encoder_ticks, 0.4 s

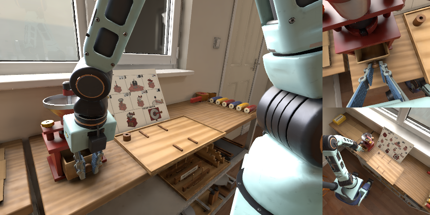R joints -35 21 -16 131 -26 14 62, 455 98 45, 33 -10 -94, -28 -96 0, 22. Torso joints 240. Base. Camera 101 312 358, 49 -81 -32, -84 -53 5
1646,2293,1862,3538,1748,2203,2750,22,240,0,0,2048

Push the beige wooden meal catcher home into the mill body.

1688,2307,1886,3508,1762,2211,2717,12,240,0,0,2048
